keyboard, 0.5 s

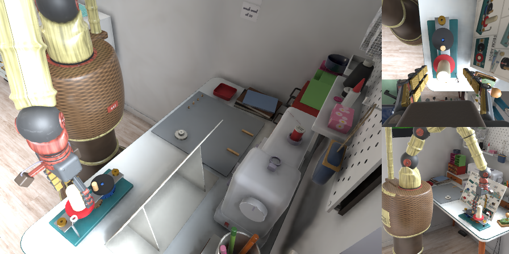R -273 649 356, 0 100 0, 84 0 -54, 98. Base. Camera 1542, 6 71 70, 100 -8 0

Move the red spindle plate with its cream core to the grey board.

> a5 f33 w3
